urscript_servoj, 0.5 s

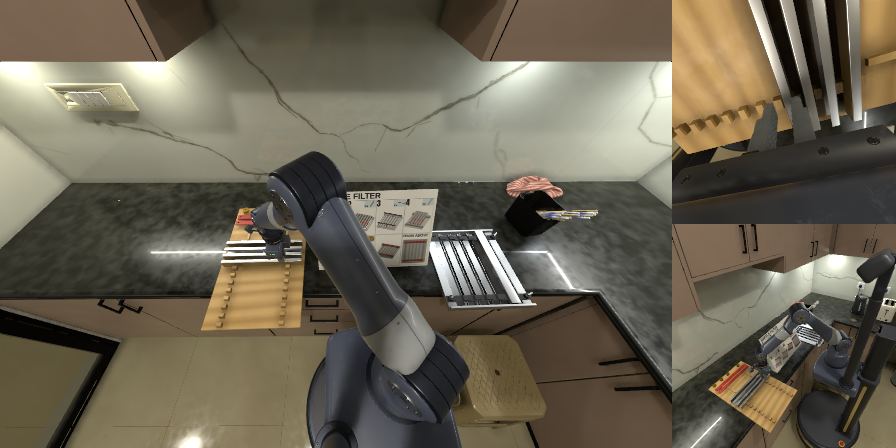R joints -44 56 77 0 47 -47, 431 351 75, 0 -1 -100, 100 2 0, 19. Torso joints 575. Base. Head 0 52. Camera 17 155 786, 62 0 -78, 0 -100 0
servoj([-0.7596, 0.9796, 1.3425, -0.0085, 0.8237, -0.8245])
rq_move(211)
set_torso([0.575])
set_base([0.000, 0.000, 0.0000])
set_head([-0.0001, 0.8993])

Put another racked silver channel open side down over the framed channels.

servoj([-0.7603, 0.9919, 1.3248, -0.0007, 0.8266, -0.8381])
set_head([-0.0007, 0.8981])
